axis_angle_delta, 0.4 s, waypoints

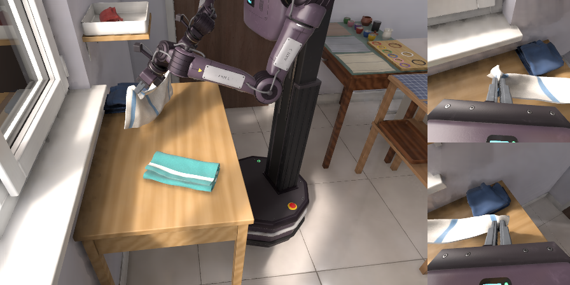R 387 -240 990, 53 -43 -73, -63 -78 0, 5. L 583 -13 990, 50 -41 -76, -64 -77 0, 4. Base. Camera 707 1032 1577, -29 -72 -64, -93 37 0

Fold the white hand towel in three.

right position: -2.3 1.8 -3.1; rotation: 0.67 0.74 0.03 2.6; gripper: 0.7
left position: -1.9 1.8 -3.1; rotation: 0.61 0.78 -0.14 2.7; gripper: 0.0
base: 0.0 0.0 0.0
